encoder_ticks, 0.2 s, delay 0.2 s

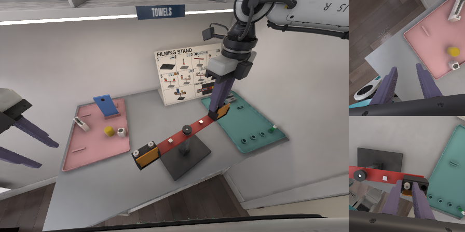R joints 117 38 -101 102 -68 92 30, 438 -164 1080, 0 0 -100, 53 -85 0, 25. L joints 97 84 -74 131 -74 107 -51, 300 340 1057, 0 0 -100, 98 -19 0, 45. Torso joints 388. Base. Head -3 48. Camera 149 -4 1355, 67 -3 -74, -5 -100 0
3376,2485,896,3204,1269,3091,2386,25,3155,3001,1204,3542,1210,3261,1472,45,388,0,0,2048,2015,2594

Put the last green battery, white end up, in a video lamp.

3395,2479,916,3180,1290,3125,2360,25,3155,3000,1204,3541,1210,3261,1472,45,387,0,0,2048,2014,2594
